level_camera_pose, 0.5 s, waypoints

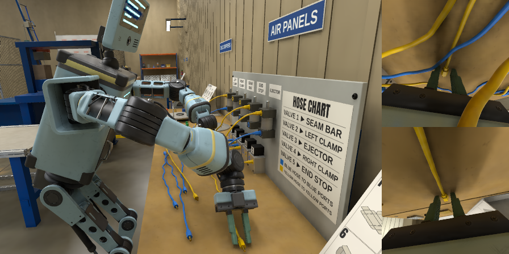R 118 450 523, 6 76 -64, 100 0 10, 25. L 61 450 1148, -4 89 45, -100 0 -9, 25. Base. Camera 466, -1 26 97, 100 3 0
R530612381506576436600500510025 L515613537496589545400500491025 B500500500

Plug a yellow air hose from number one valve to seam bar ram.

R529611381506576436600500509000 L515611537496589545400500490000
